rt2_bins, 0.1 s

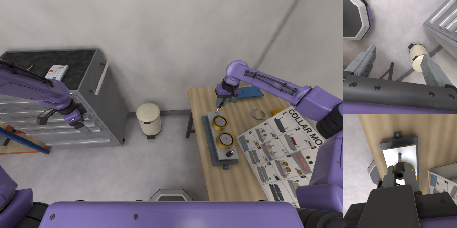R 568 -259 973, 0 0 -100, 9 -100 0, 21. L 435 400 982, 0 0 -100, 83 56 0, 92. Base. Head 0 55. Camera 122 0 1514, 57 0 -82, 0 -100 0

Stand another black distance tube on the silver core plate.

0 128 128 126 128 128 128 255 128 128 128 128 128 128 6 128 128 128 128 128
